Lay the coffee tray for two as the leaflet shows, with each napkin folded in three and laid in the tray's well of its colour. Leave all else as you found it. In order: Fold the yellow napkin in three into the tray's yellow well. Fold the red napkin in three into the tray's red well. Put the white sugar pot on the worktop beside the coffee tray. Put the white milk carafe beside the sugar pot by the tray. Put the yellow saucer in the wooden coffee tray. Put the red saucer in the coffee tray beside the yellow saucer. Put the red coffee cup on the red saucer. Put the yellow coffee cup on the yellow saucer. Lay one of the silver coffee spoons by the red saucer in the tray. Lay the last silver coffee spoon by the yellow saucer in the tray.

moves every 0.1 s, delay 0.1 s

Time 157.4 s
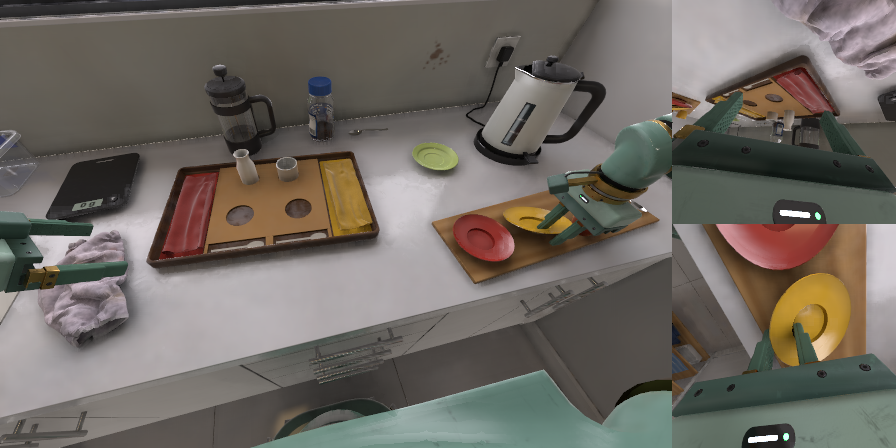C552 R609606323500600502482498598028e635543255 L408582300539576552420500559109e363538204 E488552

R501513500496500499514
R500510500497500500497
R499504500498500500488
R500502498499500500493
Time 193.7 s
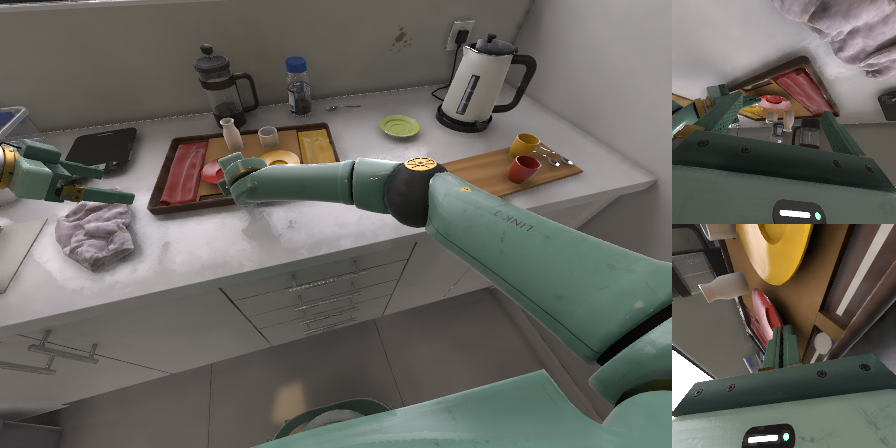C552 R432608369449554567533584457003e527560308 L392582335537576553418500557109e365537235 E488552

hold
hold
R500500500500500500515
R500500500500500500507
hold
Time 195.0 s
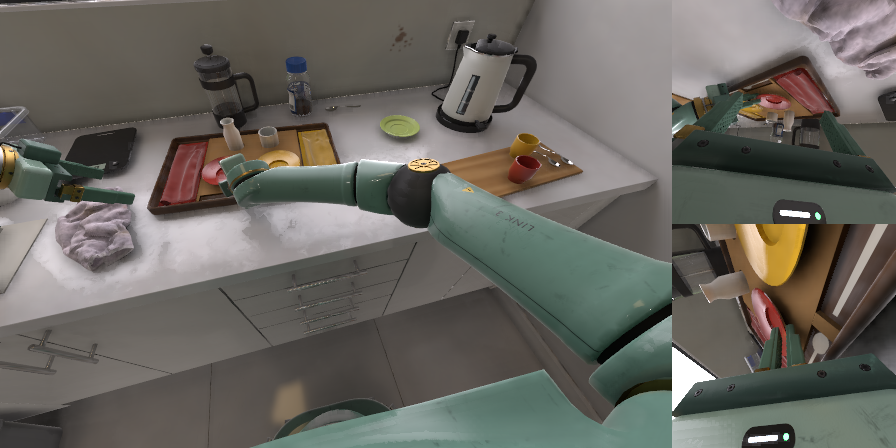C552 R433608368449554567532584457009e528561309 L392582335537576553418500557109e365537235 E488552

R506493492
R506492492
R506491491
R505492493
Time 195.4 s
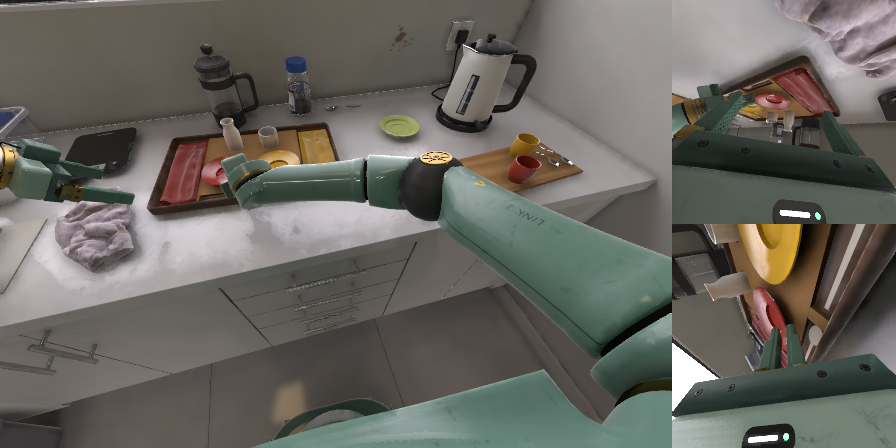C552 R436605365449554567533584457009e532560311 L392582335537576553418500557109e364537235 E488552

hold
hold
hold
hold
R504492496
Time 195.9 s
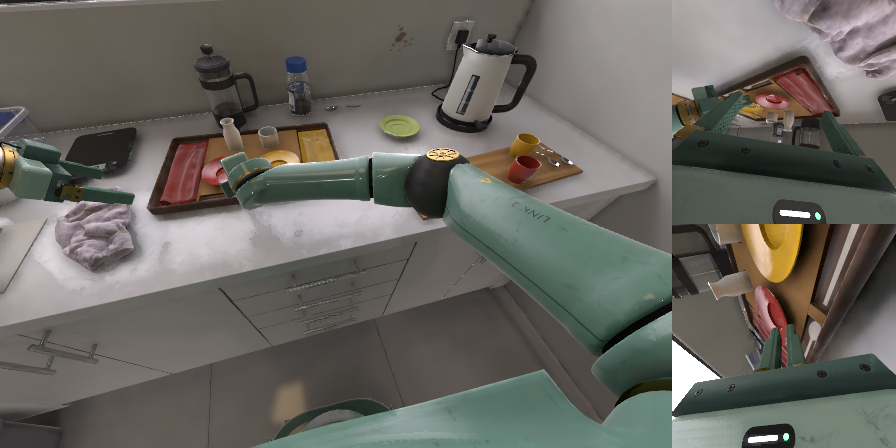C552 R436604364449554567533584457009e534559312 L392582335537576553418500557109e365537235 E488552

R509485493
R516479491500502501500
R522478491499505502505
R526480493498509505500
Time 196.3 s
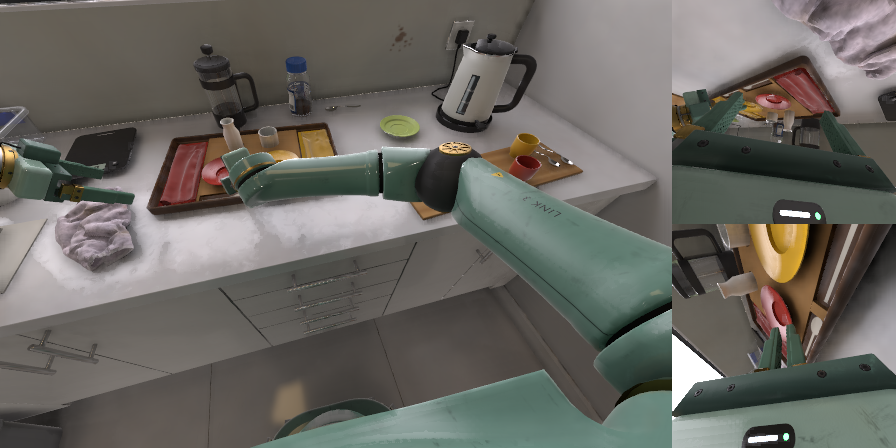C552 R440598361449554567532584456009e539557314 L392582335537576553418500557109e365537235 E488552

R528484495498512508504e522502504
R530486497497514509500
R532487498497515508503
R534488499497515508500
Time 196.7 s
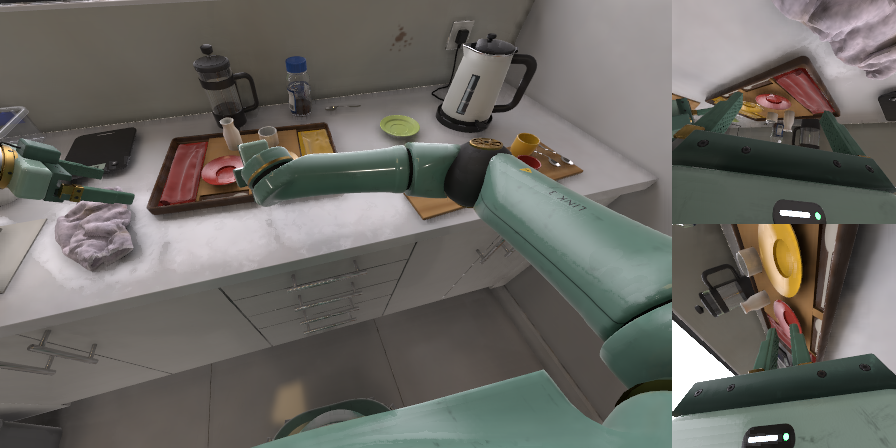C552 R452591359455552573516585450018e549558315 L392582335537576553418500557109e364537235 E488552

R535490500497515509504
R536491501497515509500
R537493500496516508503e520507498
R537494500496516508500e520506497
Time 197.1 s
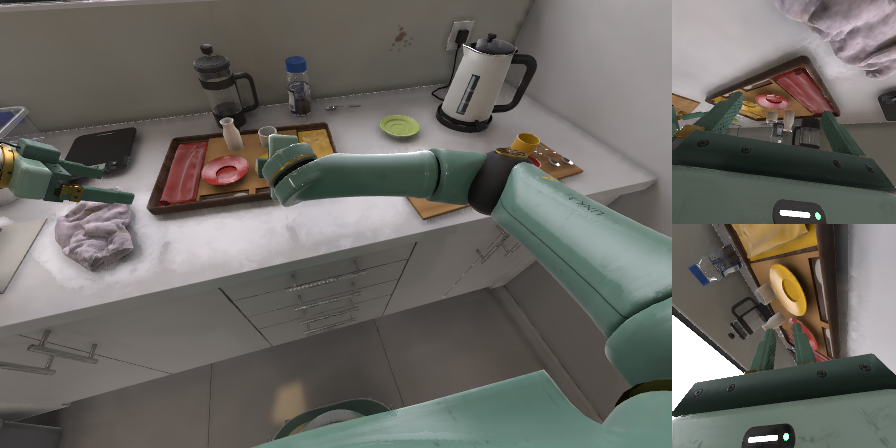C552 R467586359465550579494583445025e558562315 L392582335537576553418500557109e364537235 E488552

R537495499497515509503e521508495
R539497498497515509500e521510494
R539498498497515508504e521510494
R539497498497515508500e520510493
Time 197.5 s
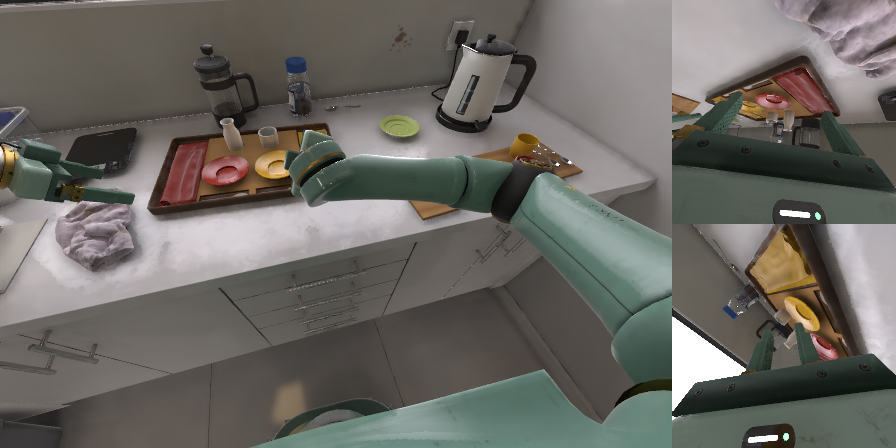C552 R483585358476551583471578444031e567565313 L392582335537576553418500557109e364537235 E488552

R539497497497516508504e520509492
R540498497497516509500e520508492
R541499497497515509504
R541500496496515508500
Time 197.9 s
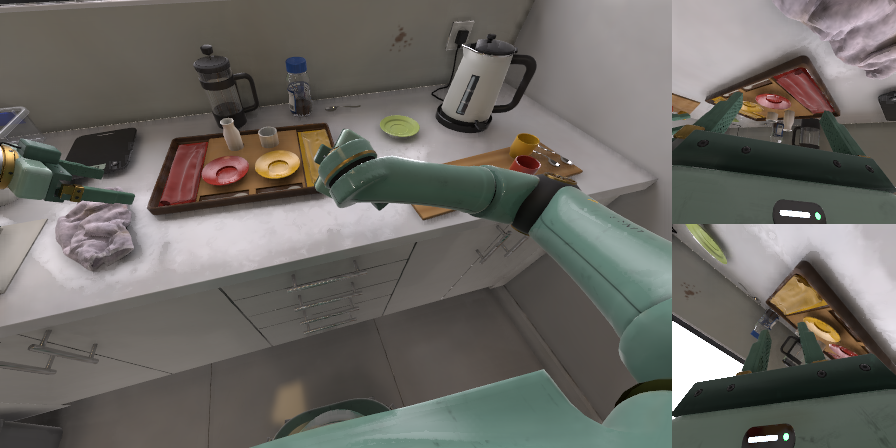C552 R499583357488552584450570450039e577569310 L392582335537576553418500557109e364537235 E488552

R541500494496515508503
R542499494497516508500
R543498495497516508504e524501489
R543498495496515509500
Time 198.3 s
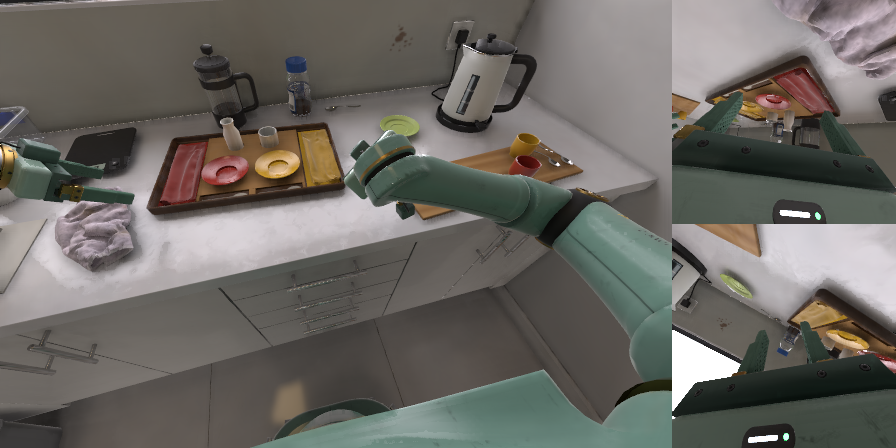C552 R517583355500556583431560459046e586572305 L392582335537576553418500557109e364537235 E488552

R543498494496515509504
R543499493497515508500
R543501492497516508503
R544501491496516508500
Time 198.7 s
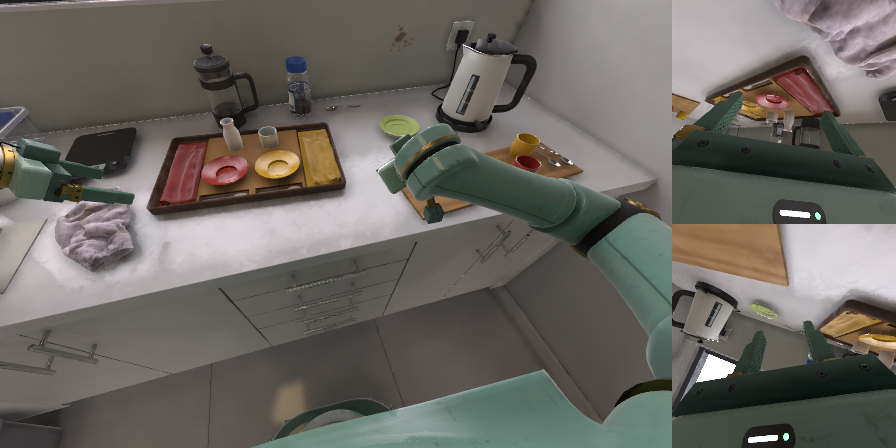C552 R535582353509560579417549473054e598570299 L392582335537576553418500557109e364537235 E488552

R544500489496515509504
R544500488496515509500
R544501489497515508503
R543501489497515508500
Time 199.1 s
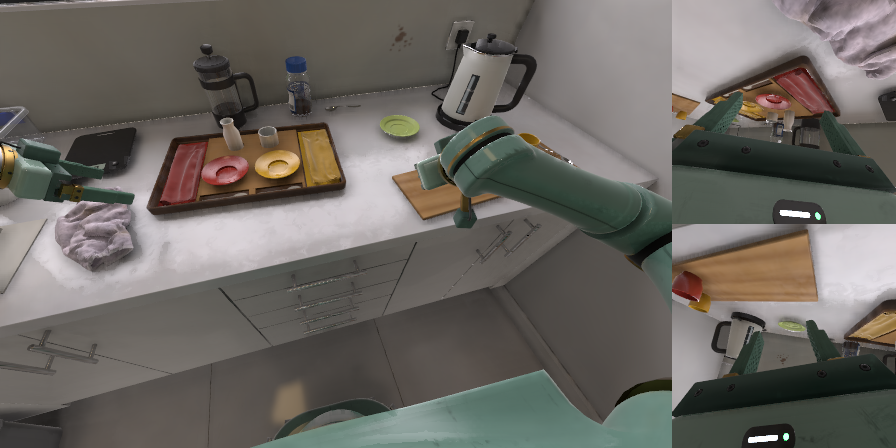C552 R553582348518566573407536490061e611566291 L392582335537576553418500557109e364537235 E488552

R542502488496514508500
R543502486496514508500
R544503485497514508505
R543504483497514508500
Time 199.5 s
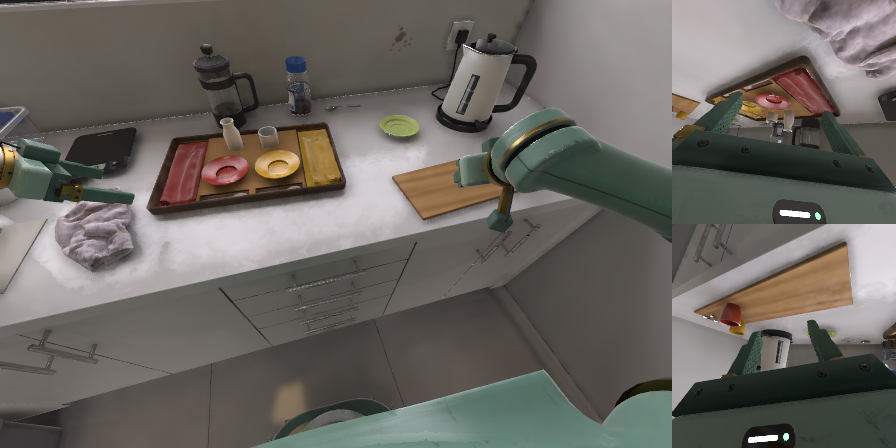C552 R571583343524572565403525509064e624556279 L392582335537576553418500557109e364537235 E488552

R543504481497514508503
R543505480496514508500
R543504480496514508503
R544504480497513508500e504450459
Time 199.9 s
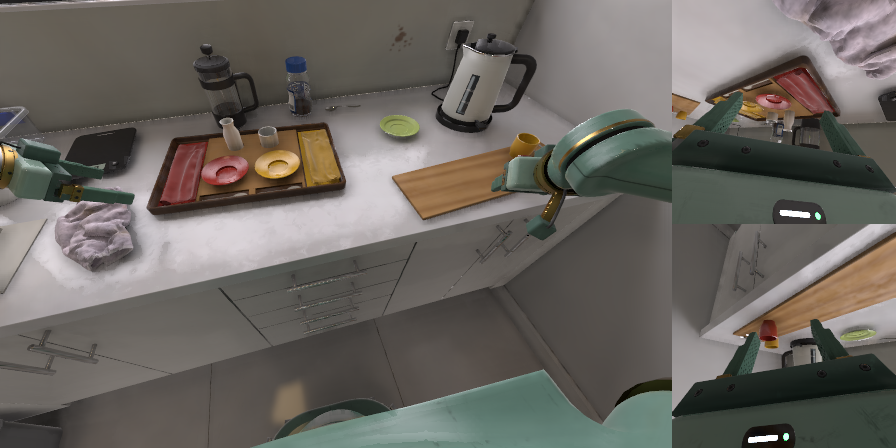C552 R590586336528578556405514528072e633536262 L392582335537576553418500557109e364537235 E488552

R543504480497513508500
R542505480497513508500
R538505481497512508504
R530504484497510506500
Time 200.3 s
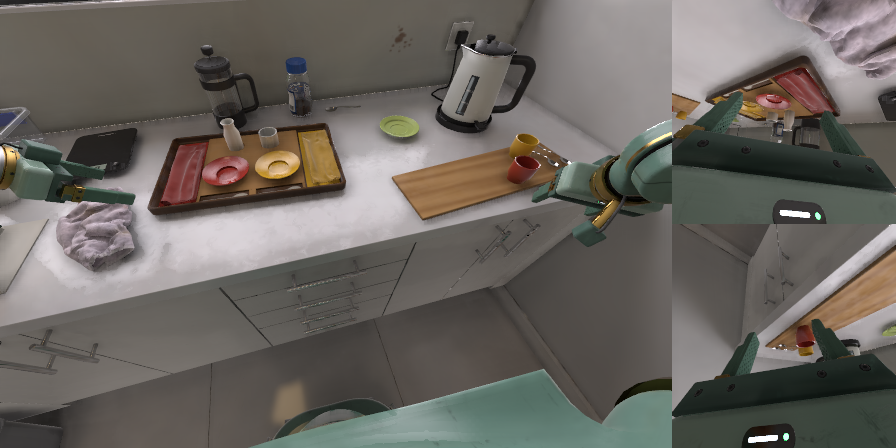C552 R608588328529583547411505546075e634518246 L392583335537576553418500557109e364537235 E488552

R520502488498507504500
R510501494
hold
hold
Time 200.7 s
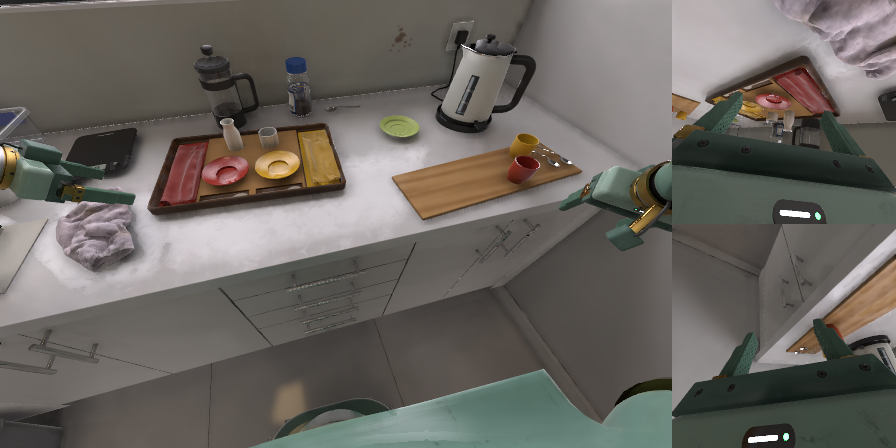C552 R617589323528586542416500555079e632512239 L392583335537576553418500557109e364537235 E488552

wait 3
L500500499
L500500498 B502499500
L500499496 B504499501
L501500496 B505498501
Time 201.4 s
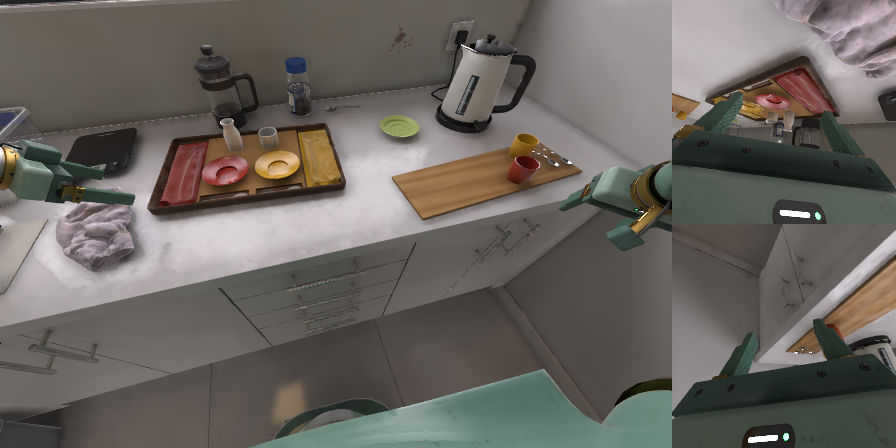C552 R617589323528586542416500555079e632513240 L392583335537576553418500557109e364537235 E488552

L500500494 B506498501
L500499492 B507498501
L500499491 B508497501
L500500491500501500500 B510496502
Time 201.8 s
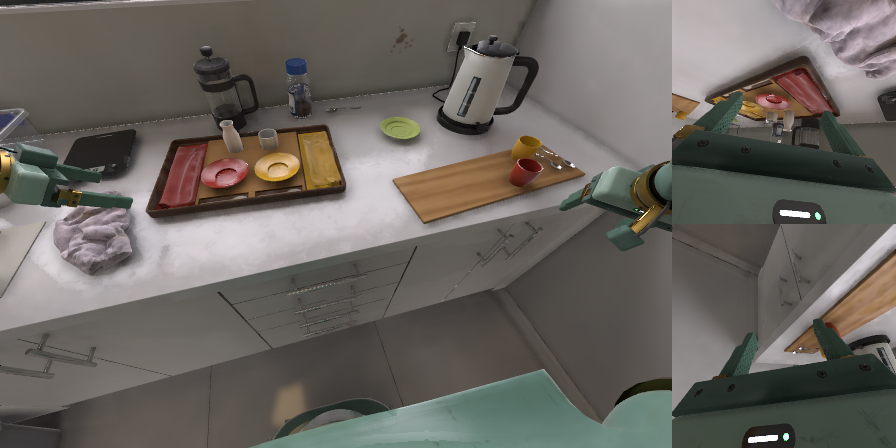C552 R617589323528586542416500555079e632513240 L392582332537576553418500557109e364537232 E488552

L500500490 B511496502
L500500489 B512496502
L500500487 B512496502
L500500486 B513495502
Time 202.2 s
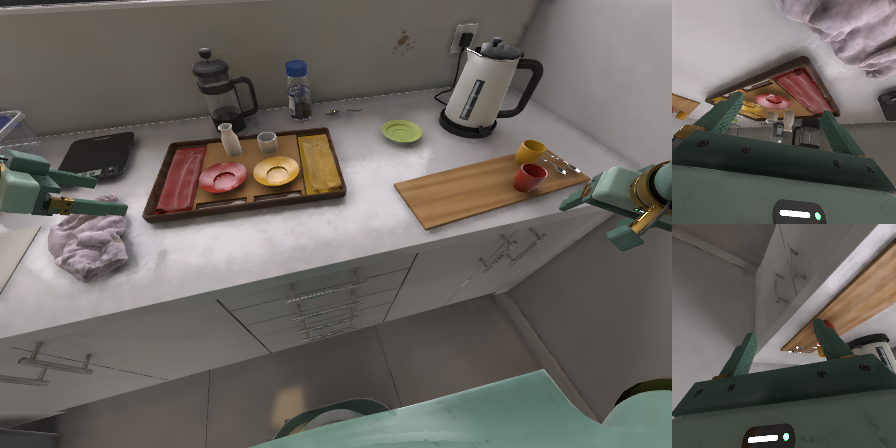C552 R617589323528586542416500555079e632513239 L392583328537576553418500558109e363537228 E488552

L501499486500501500500 B514495502
R501500500 L501499486 B515495502
L500500486 B516495502
L500500485 B516495503
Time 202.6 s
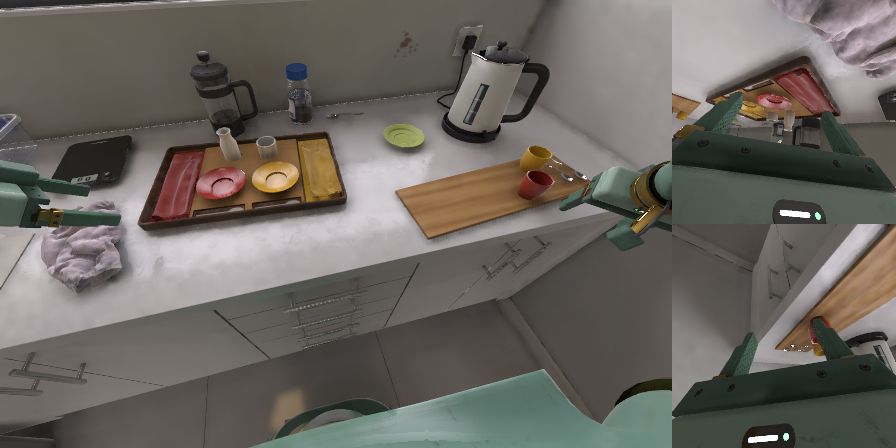C552 R617590323528586542416500555079e632512239 L392582322537576553419499558109e362538222 E488552

L500500485500501500500 B516494503
L500499484 B516494503
L500499485 B516495503
L500500485 B516495502
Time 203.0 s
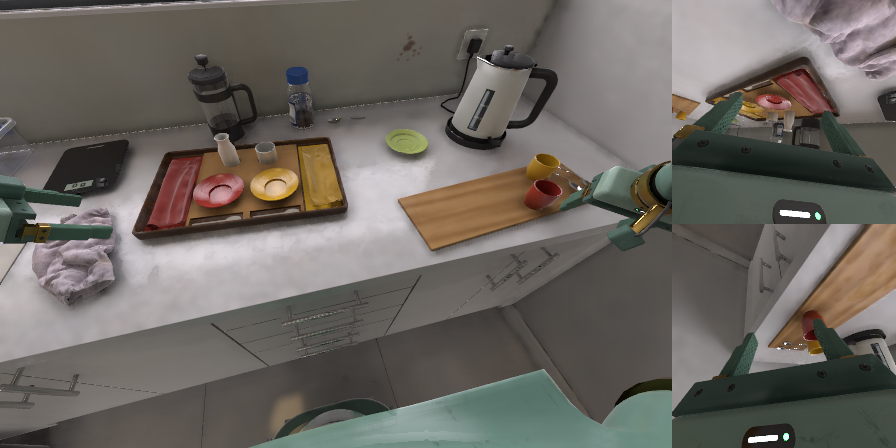C552 R618589323528586542416500555079e632512239 L392583316538576553419499559109e362538216 E488552

L500500485500501500500 B516494502
L500499485 B515494503
L500499486499501500500 B515495503
L500500486 B514495502
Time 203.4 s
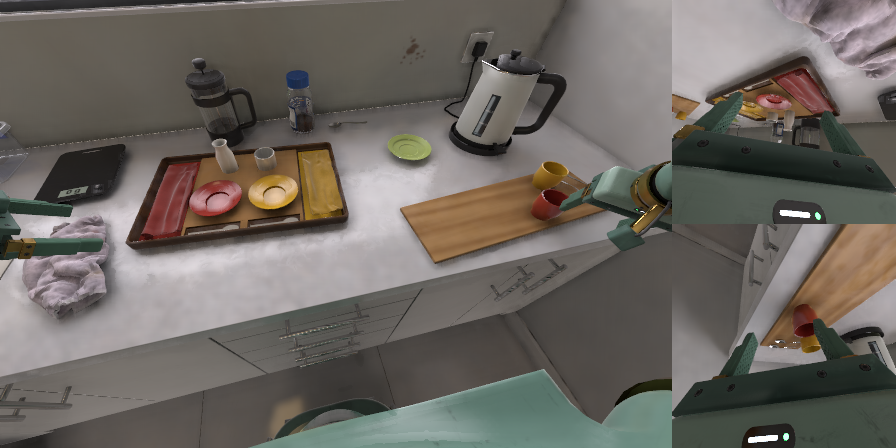C552 R618589323528586542416500555079e632512239 L392582309538576553419499559109e362538210 E488552

L499501487 B514495502
L501500487 B513496502
L500499488 B512496502
L500500489500501499500 B511496502
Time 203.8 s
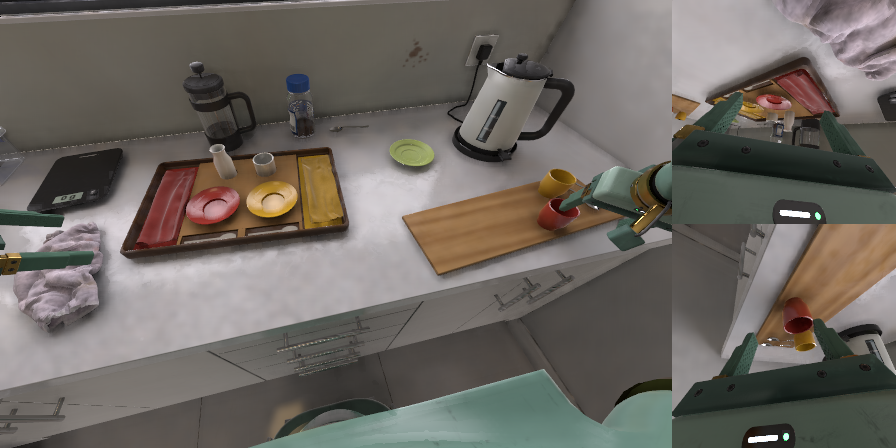C552 R618590323528586542416500555079e632512239 L392583304538577552420499560109e362538204 E488552

L500500490 B510497502
L500500492 B509497501
L499499493 B507497501
L500499494 B506498501
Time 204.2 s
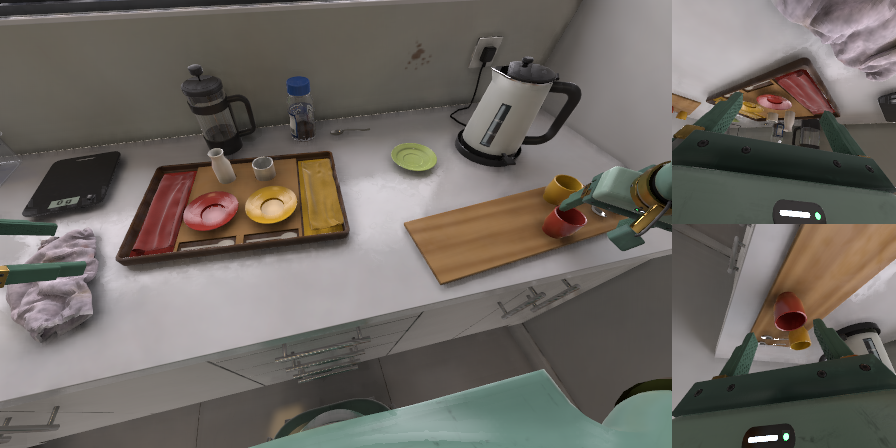C552 R618589323528586542416500555079e632512239 L392583300539576552420500560109e363538201 E488552

L501499495 B505498501
L500500496 B504499500
hold
hold
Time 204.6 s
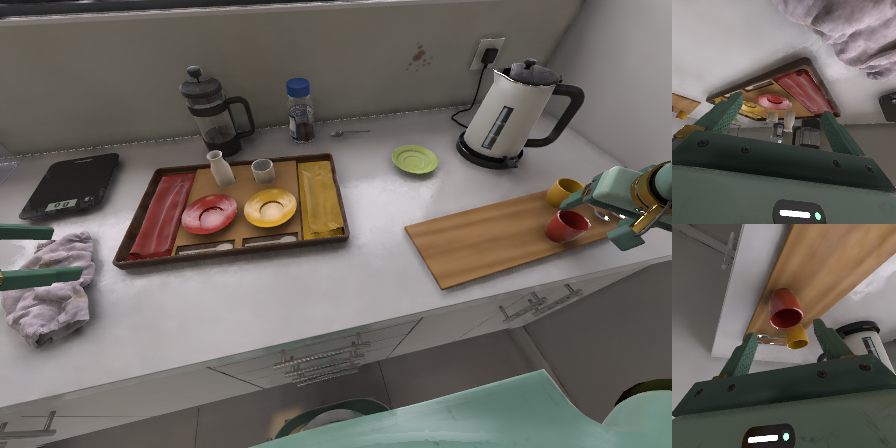C552 R618589323528586542416500555079e632512239 L392583298539576552420500560109e363538198 E488552

hold
hold
hold
R500502501
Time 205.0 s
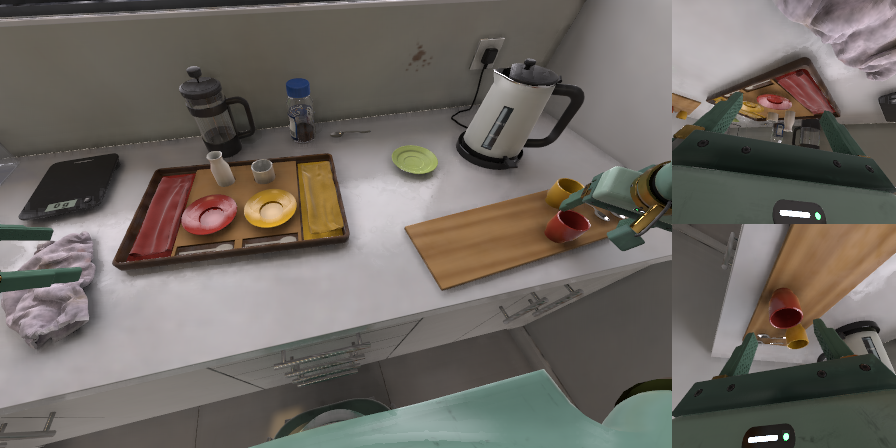C552 R618589323528586542416500555079e632512239 L392583298539576552420500560109e363538199 E488552

R501506503
R502510505
R503513506
R503514506
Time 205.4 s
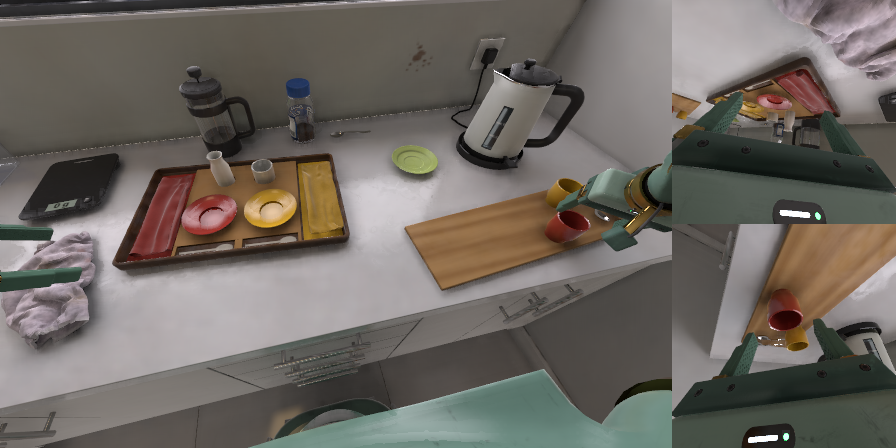C552 R618592324528586542416500555079e633514241 L392583298539576552420500560109e364538199 E488552

R502515506500500500503
R502515506
R503516506500500500493
R503516505
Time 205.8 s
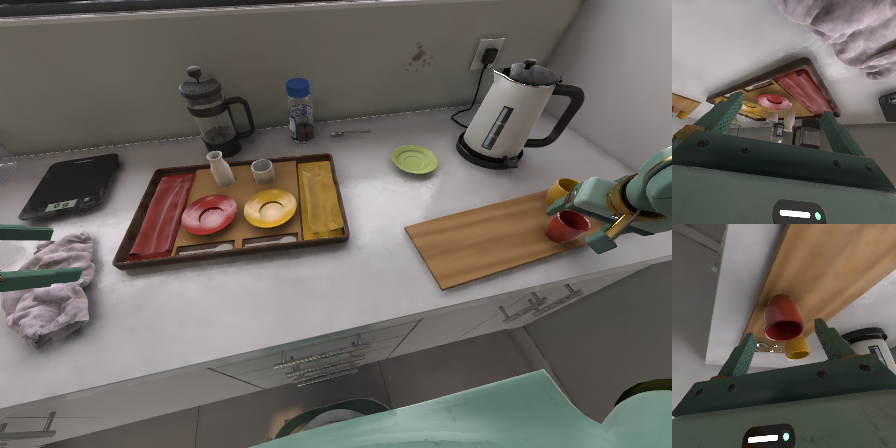C552 R619598327528587542416500555082e634518245 L392583298539576552420500560109e364538198 E488552

R504514504
R503511503
R502508502
hold
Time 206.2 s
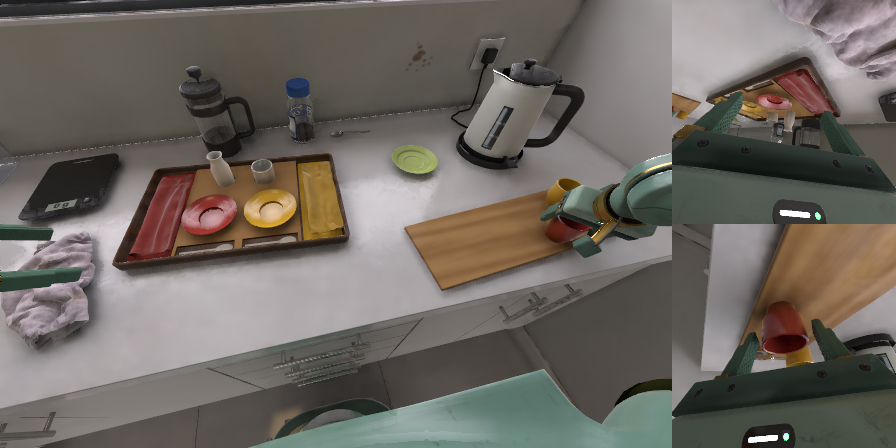C552 R621605329528587542416500555075e634522248 L392583298539576552420500560109e363538198 E488552

hold
hold
R500500499500500500487
R500500500
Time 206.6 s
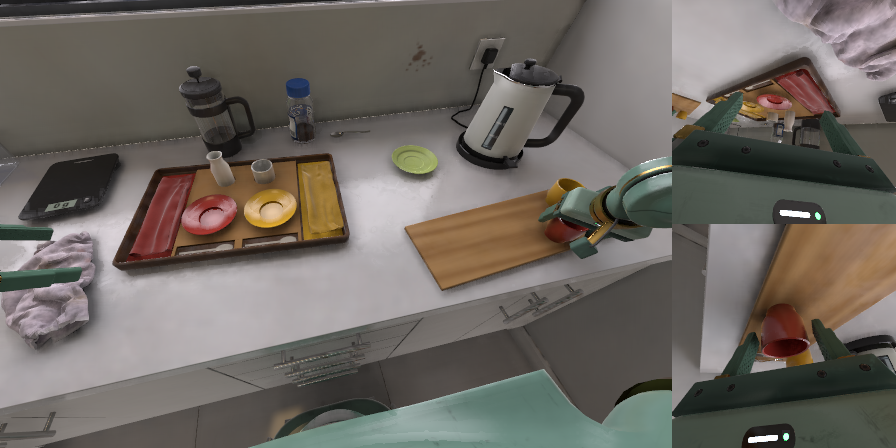C552 R621606329528587542416500555075e635522249 L392583298539576552420500560109e364538199 E488552

hold
hold
R500499499500500500460
R500499499500500500460
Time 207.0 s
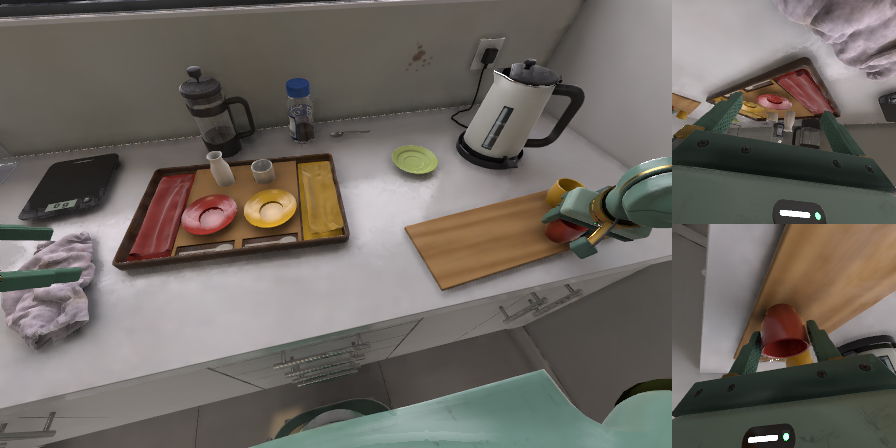C552 R621606329528587542416500555056e635522249 L392583298539576552420500560109e363538198 E488552

R500500500500500500490
R500500500500500500490
R500499500500500500490
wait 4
R500497500
R499495500
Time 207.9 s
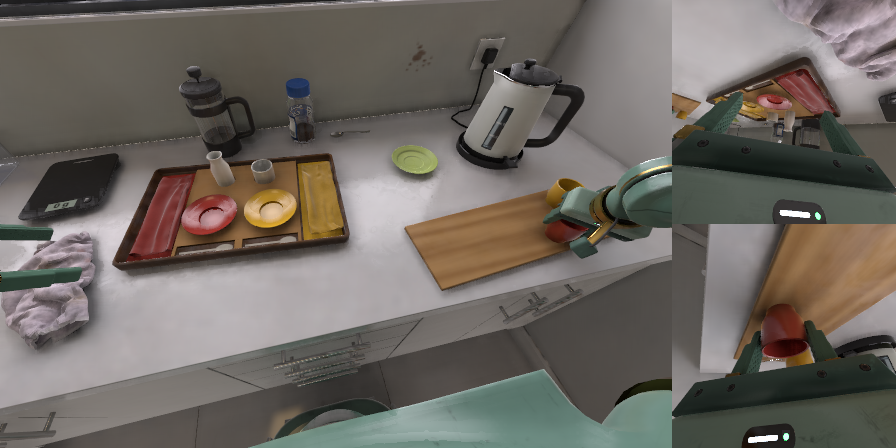C552 R621606329528587542416500555056e634522249 L392583298539576552420500560109e363538198 E488552

R499491499
R499489499
R498488498
R499488498
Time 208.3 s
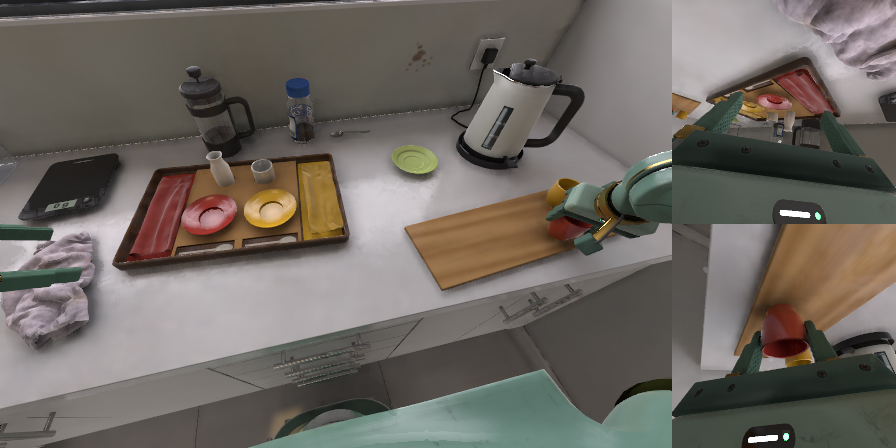C552 R620603329527587542416500555056e634521248 L392583298539576552420500560109e363538198 E488552

R499490499
R499493500
hold
hold
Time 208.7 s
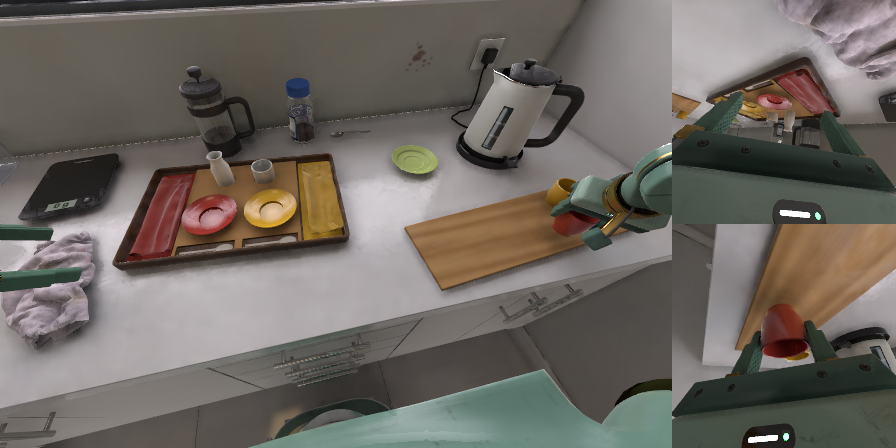C552 R620599329528587542416500555056e634519247 L392583298539576552420500560109e363538199 E488552

hold
R493494504501498500500
R485489508501496500500
R474485513500493500500
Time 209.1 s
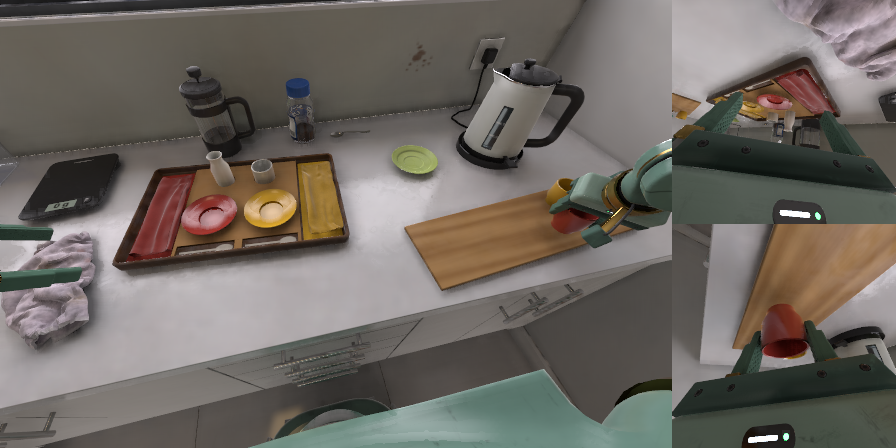C552 R618597330527586543415500553056e634519247 L392583298539576552420500560109e363538199 E488552

R465483516500491500500
R458486518500489500500
R453491518500489500500
R451493518500489500500
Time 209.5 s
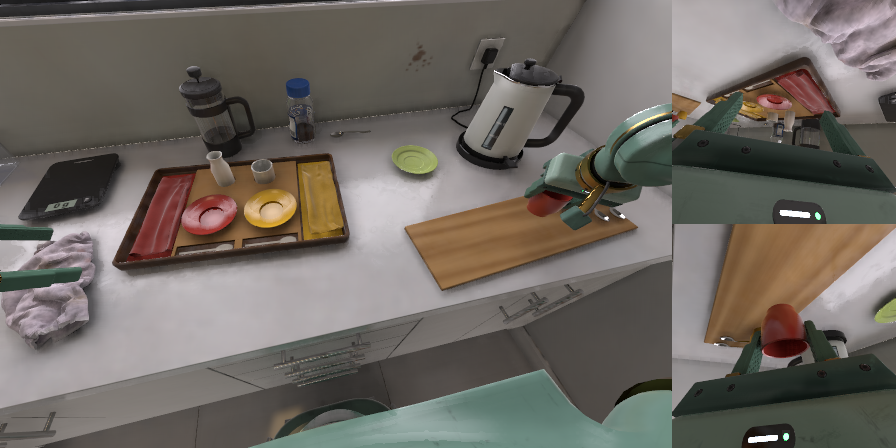C552 R602591337521587546409500541056e634525253 L392583298539576552420500560109e364538199 E488552

R449494517501489500500
R448497516501488500500e485546539
R447499514500488500500e480542540
R446499512500489500500e475536540
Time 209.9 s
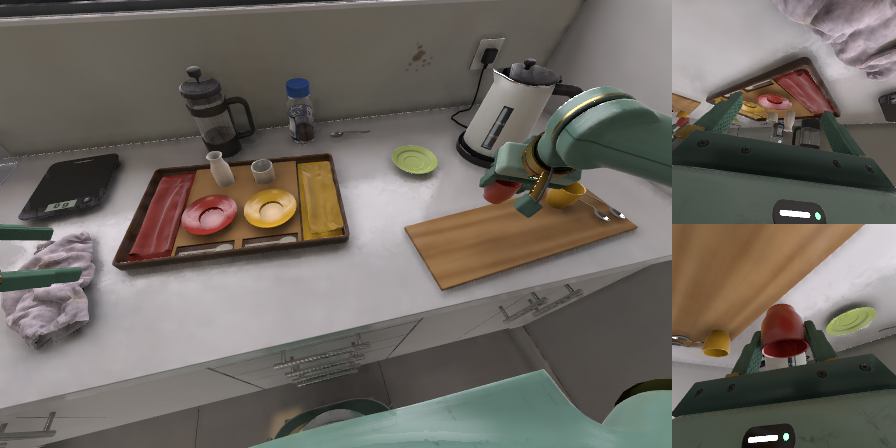C552 R580589344513586549403500525056e631545269 L392583298539576552420500560109e363538199 E488552

R445499509500489500500
R445498507501488500500
R446499506501488500500
R447499506500488500500
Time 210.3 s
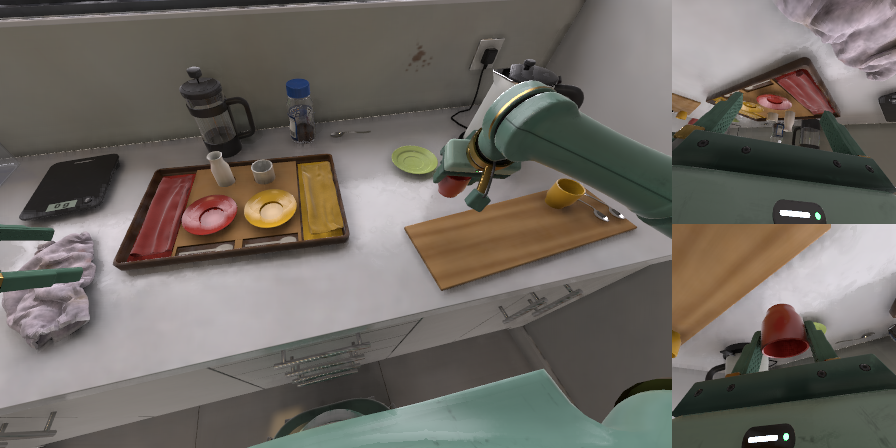C552 R557589348505586550400501508056e619558286 L392583298539576551420500560109e363538199 E488552

R447499505500487501500
R447499503500487501500
R447500502501487500500
R445500501501487500500
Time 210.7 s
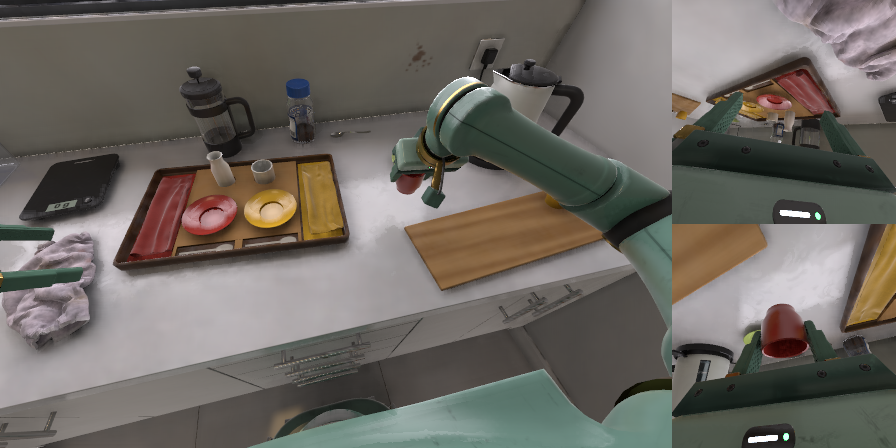C552 R534589350495587550401501489056e603564299 L392583298539576551420500560109e363538199 E488552

R444500500500487501500e458511519
R445500499500487501500e458511516
R447500499500487501500
R448500498501488501500
